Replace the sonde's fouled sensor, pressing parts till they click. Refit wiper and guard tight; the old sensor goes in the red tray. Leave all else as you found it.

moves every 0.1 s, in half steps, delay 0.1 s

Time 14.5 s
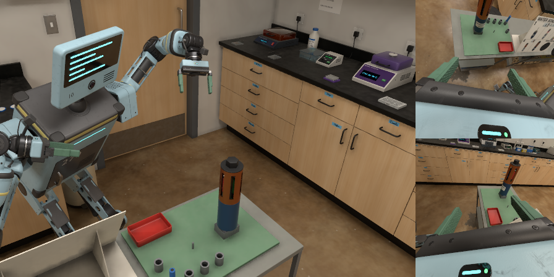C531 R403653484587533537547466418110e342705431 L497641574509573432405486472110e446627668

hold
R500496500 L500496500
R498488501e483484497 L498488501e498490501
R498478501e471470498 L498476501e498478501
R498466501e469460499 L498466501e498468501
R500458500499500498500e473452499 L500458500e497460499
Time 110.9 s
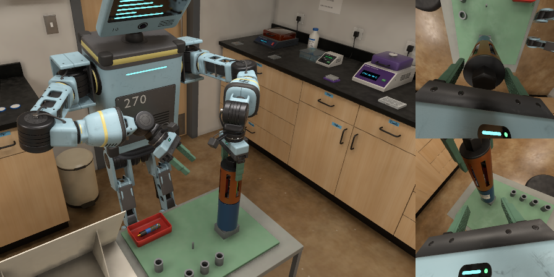C531 R495671488575564482477500403070e386626464 L528670482500600500448500585086e542615558

L500498500498392499500
L500502500500392500500
L500500500500394500500
L500500500498394499500
L500500500498392499500
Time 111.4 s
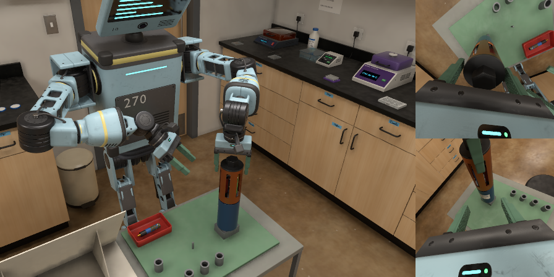C531 R495671488575564482477500403070e386626464 L528670482500600500400500503086e541613558

L500500500498392499500
L500500500498394499500
L500500500499394502500e500488500
L500498500499392502500
L500498500498392499500
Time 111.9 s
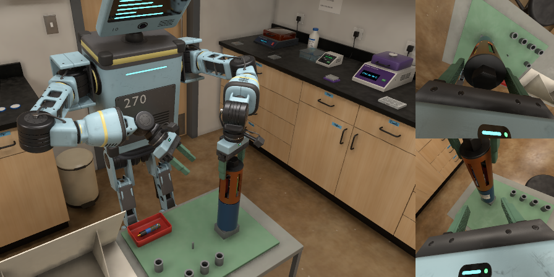C531 R495671488575564482477500403070e386626464 L528670482500600500443500418086e541611558

L500500500498392499500
L500500500500392500500
L502500501500392500500
L500500500500392500500
L500500500500396500500
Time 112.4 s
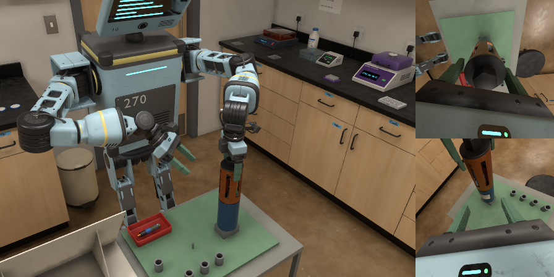C531 R495671488575564482477500403070e386626464 L528670482500600500539500408086e541609558

L500500500500414500500
L500500500498438499500
L500500500500468500500
L500500500500488500500
hold
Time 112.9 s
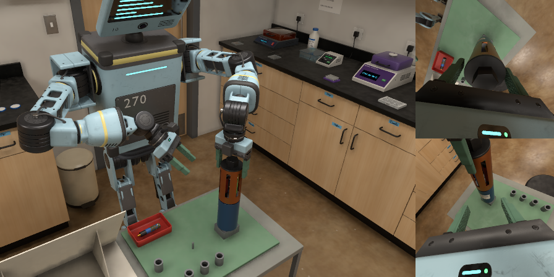C531 R495671488575564482477500403070e386626464 L529670482500600500583500444086e540607558

L500500500500502500476
hold
L500500500500500500500
hold
hold
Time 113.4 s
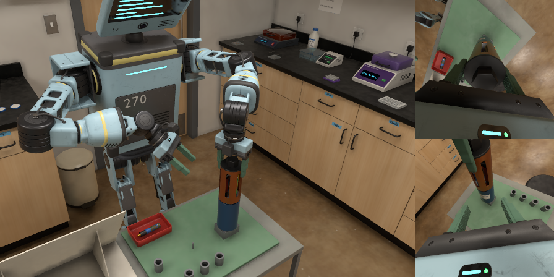C531 R495671488575564482477500403070e386626464 L529670482500600500583500445075e540608558

hold
L499500502500526500500
L500500500500556500500
L500500500502582501500
L500500500502598501500
L499500502502606501500
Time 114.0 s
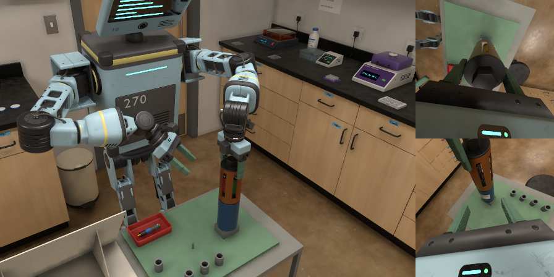C531 R495671488575564482477500403070e386626464 L529670482500600499550499414075e541609558

L499500502502608501500
L499500502503608500500
L499500502503608500500
L499500502503606500500
L499502502503608500500
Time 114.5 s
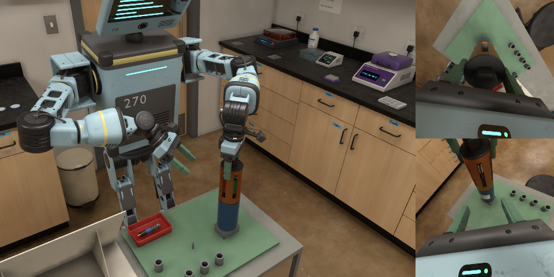C531 R495671488575564482477500403070e386626464 L529670482500600499454499411075e542611558

L499502502503608500500e495500496
L499502502503608500500
L499502502504608498500
L500502500504608498500
L502502501503608500500
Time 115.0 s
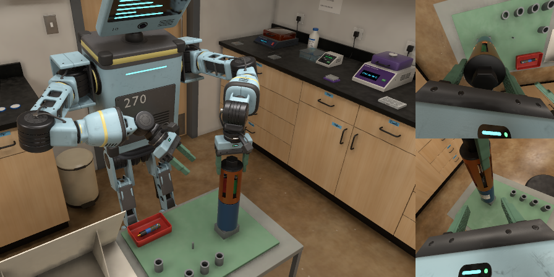C531 R495671488575564482477500403070e386626464 L528670482500600499400500490075e542612558

L502502501501608498500
L500500500501608498500
L500500500501608498500
L500500500501608498500
L500502500500608500500
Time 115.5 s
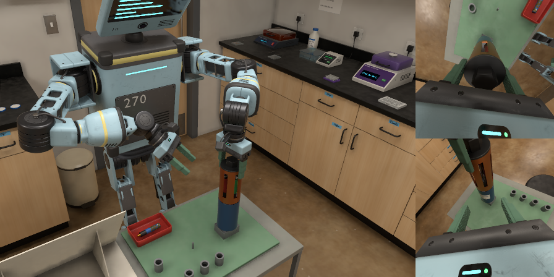C531 R495671488575564482477500403070e386626464 L528670482500600500438500578075e542614558

L500502500502608501500
L500502500502608501500
L499500502500608500500
L499500502502608501500
L500502500503608500500
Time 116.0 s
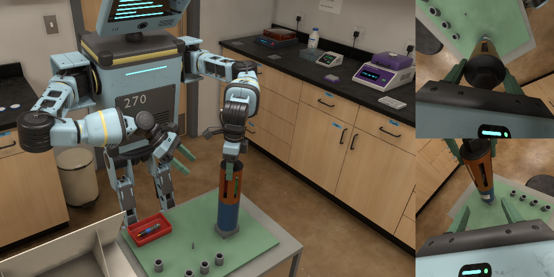C531 R495671488575564482477500403070e386626464 L528670482500600499532501595075e542616558

L500502500503608500500
L499502502503606500500
L499502502503604500500
L499500502503584500500
L500500500501562498514
